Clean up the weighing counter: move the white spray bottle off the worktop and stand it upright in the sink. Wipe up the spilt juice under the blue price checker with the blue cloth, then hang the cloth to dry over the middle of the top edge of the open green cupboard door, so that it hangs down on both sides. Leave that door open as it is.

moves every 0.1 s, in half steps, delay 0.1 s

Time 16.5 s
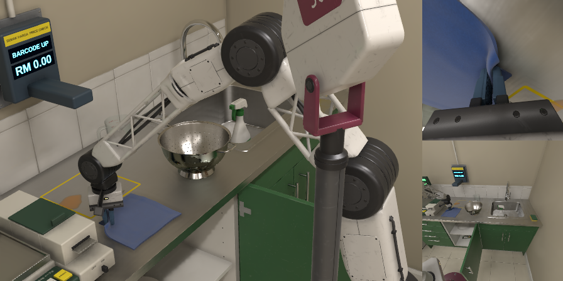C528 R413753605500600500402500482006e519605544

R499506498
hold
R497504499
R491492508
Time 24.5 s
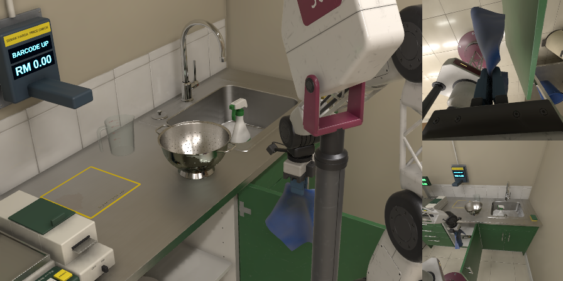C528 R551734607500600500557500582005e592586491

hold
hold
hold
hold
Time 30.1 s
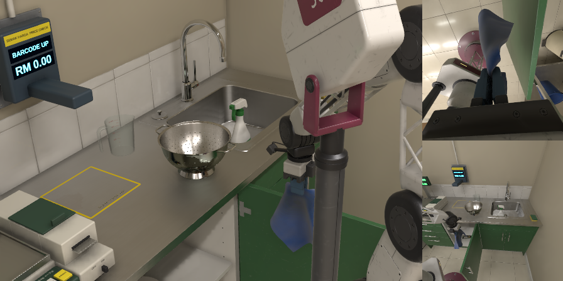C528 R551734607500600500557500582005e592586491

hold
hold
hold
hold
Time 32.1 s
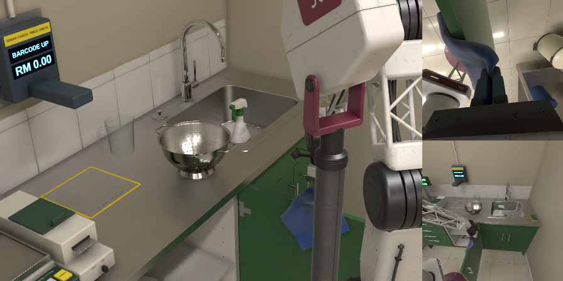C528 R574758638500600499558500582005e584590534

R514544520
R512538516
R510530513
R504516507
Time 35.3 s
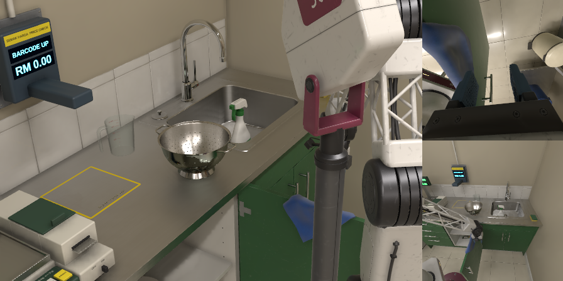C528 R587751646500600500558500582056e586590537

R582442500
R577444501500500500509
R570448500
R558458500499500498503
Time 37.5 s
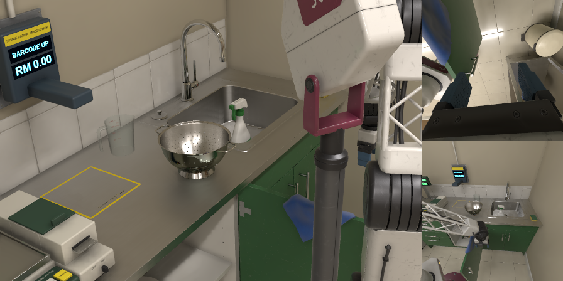C528 R611733646500600500558500582080e590587525

done
